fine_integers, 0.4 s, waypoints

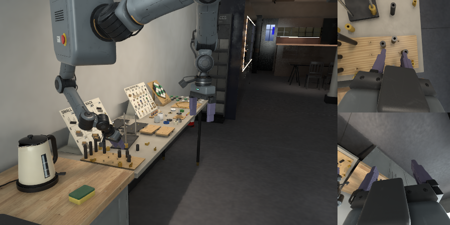R 336 -364 396, 0 0 -100, 0 -100 0, 94. L 224 193 96, 53 22 -82, 39 -92 0, 44. Base. Camera -364 -1148 690, 55 79 -26, 83 -56 2
33569,-36359,39574,31415,-12,-6,9400,22427,19258,9645,-28283,-5803,-8942,4357,0,0,0

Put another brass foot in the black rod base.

33573,-36375,39569,31414,-11,-1,9400,17948,13072,6303,-29606,-1734,-9411,4357,3,-9,1
